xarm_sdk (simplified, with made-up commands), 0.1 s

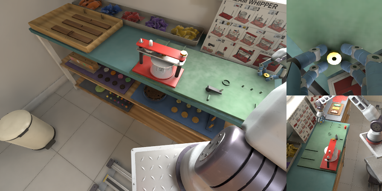R 707 -499 30, 0 0 -100, 91 41 0, 24, tips 18 -20 147, 18 20 146, -18 20 146, -18 -20 146. Head -5 56. Camera 301 184 534, 55 -5 -83, -9 -100 0
arm.set_servo_cartesian([706.9, -498.7, 30.1, -179.7, 0.1, 114.0])
arm.set_gripper_position(159)
arm.move_thumb(18.2, -19.8, 146.8)
arm.move_index(18.4, 19.8, 146.5)
arm.move_middle(-18.4, 19.9, 146.5)
arm.move_ring(-18.4, -20.3, 146.5)
head.move(-4.9, 56.5)

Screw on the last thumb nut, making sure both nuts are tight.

arm.set_servo_cartesian([706.9, -498.7, 30.2, -179.7, 0.1, 114.0])
arm.set_gripper_position(89)
arm.move_thumb(18.2, -13.9, 146.8)
arm.move_index(18.4, 14.9, 146.5)
arm.move_middle(-18.4, 14.9, 146.5)
arm.move_ring(-18.4, -15.4, 146.5)
